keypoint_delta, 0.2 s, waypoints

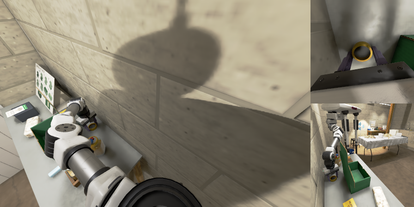R -454 681 491, 0 100 0, -42 0 -91, 58. Base. Camera 698, 0 68 73, 100 0 0

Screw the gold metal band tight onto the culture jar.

R499477500498500495502500505
